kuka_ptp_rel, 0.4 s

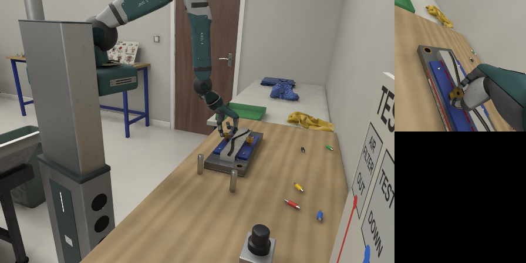R joints 47 52 123 -32 0, 392 -339 74, 0 0 -100, 68 -74 0, 15, tips 15 26 125, 15 67 125, 6 45 70. Torso joints 850. Base. Camera -549 -836 490, 77 53 -36, 58 -81 4

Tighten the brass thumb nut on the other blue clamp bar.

PTP_REL {A1 0.08, A2 0.15, A3 -0.18, A4 0.04, A5 -0.06}
GRIP(19.7)
SET_thumb({thumb_x -12.1, thumb_y -8.5, thumb_z 1.2})
SET_index({index_x 8.5, index_y 8.0, index_z 1.5})
